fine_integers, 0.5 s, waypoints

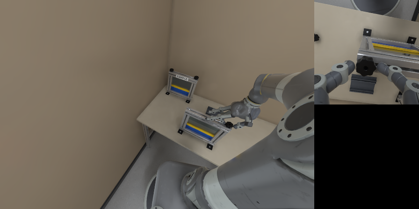R 402 -182 293, 0 1 -100, 23 97 1, 42, tips 0 -35 176, 30 124 157, 0 30 178, -30 120 161. Base. Camera 17 171 821, 64 12 -76, 19 -98 0
40198,-18191,29297,3669,31186,89,4190,0,-3494,17611,3034,12435,15709,0,3026,17801,-3034,11998,16114,0,0,0

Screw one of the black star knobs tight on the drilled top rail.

40236,-18387,29297,8985,30099,57,1893,0,-2337,17375,3034,12255,15939,0,1246,17346,-3034,12349,15859,36,0,-3
